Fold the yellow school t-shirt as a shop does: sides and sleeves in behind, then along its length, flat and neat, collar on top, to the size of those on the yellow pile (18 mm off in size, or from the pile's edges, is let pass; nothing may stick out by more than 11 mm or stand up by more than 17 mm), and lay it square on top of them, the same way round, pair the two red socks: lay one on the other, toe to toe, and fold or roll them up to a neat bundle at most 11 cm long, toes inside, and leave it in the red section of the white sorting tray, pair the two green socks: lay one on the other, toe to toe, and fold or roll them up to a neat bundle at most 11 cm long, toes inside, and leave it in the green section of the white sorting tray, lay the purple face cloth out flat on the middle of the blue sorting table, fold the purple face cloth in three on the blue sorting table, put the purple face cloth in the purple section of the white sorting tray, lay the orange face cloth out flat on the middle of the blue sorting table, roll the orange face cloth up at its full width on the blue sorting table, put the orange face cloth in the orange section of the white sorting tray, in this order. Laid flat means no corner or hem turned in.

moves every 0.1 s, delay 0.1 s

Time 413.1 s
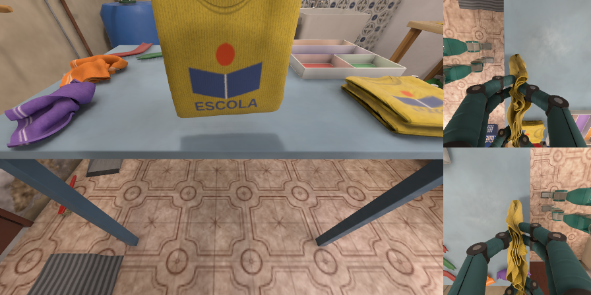C546 R517488314500600503499503400002t500490644i512510646m488510646e583423278 L486487314500600504501496600003t500510643i512490645m488489646e422415276 E500546

R499486501498500500500 L501487500
R500490500 L501490500499500500500
R500495500 L500495500
hold
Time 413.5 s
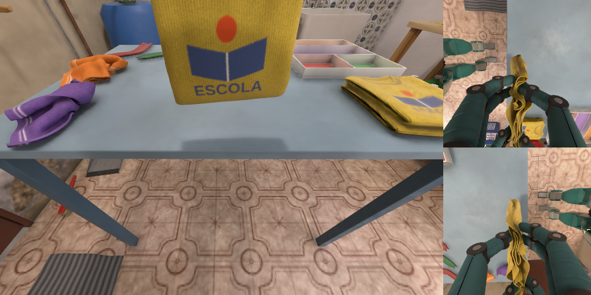C546 R517481314500600500499500400002t500490644i512510646m488510646e582421277 L486480314500600500501500600003t500510643i512490645m488489646e423414275 E500546

hold
hold
hold
hold
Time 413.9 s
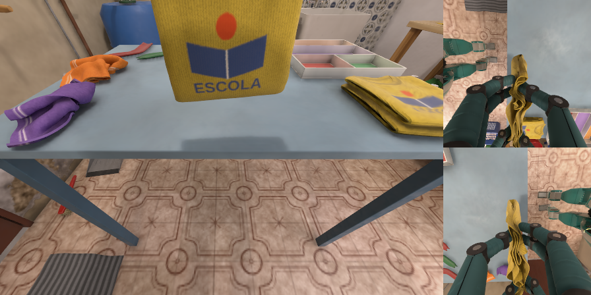C546 R517481315500600501499501400002t500490644i512510646m488510646e581421277 L486480314500600500501500600003t500510643i512490645m488489646e423414275 E500546

hold
hold
hold
hold
